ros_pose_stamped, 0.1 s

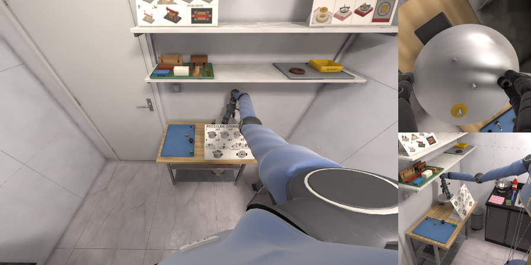R 886 -721 151, -10 13 -99, -42 89 16, 152, tips 0 -101 171, 15 84 177, -15 89 176. Base. Head -26 44. Camera 128 -44 952, 64 -31 -70, -44 -90 0
pose: {position: {x: 0.8859, y: -0.7211, z: 0.1507}, orientation: {x: 0.219, y: -0.972, z: -0.074, w: 0.034}}
gripper: {position: 0.1523}
thumb: {thumb_x: 0.0000, thumb_y: -0.1015, thumb_z: 0.1709}
index: {index_x: 0.0152, index_y: 0.0844, index_z: 0.1772}
middle: {middle_x: -0.0152, middle_y: 0.0894, middle_z: 0.1763}
base: {forward: 0.0000, left: 0.0000, turn_left: 0.000}
head: {pan: -0.452, tilt: 0.769}

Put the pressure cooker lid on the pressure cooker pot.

pose: {position: {x: 0.8856, y: -0.7178, z: 0.1381}, orientation: {x: 0.190, y: -0.979, z: -0.066, w: 0.029}}
gripper: {position: 0.1509}
thumb: {thumb_x: 0.0000, thumb_y: -0.0855, thumb_z: 0.1779}
index: {index_x: 0.0152, index_y: 0.0711, index_z: 0.1813}
middle: {middle_x: -0.0152, middle_y: 0.0715, middle_z: 0.1815}
head: {pan: -0.450, tilt: 0.769}
